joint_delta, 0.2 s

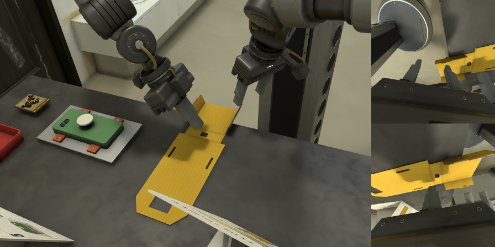R joints 66 18 -111 89 -32 -2 51, 425 -2 52, -11 54 -83, -98 -20 0, 0. L joints 58 18 -107 116 -61 -39 70, 289 51 58, -1 -26 -97, 95 -30 7, 57. Torso joints 864. Base. Camera 863 366 570, -55 -50 -67, -60 79 -10

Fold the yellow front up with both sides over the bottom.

R513485493440507552486500 L525424476486423509535514
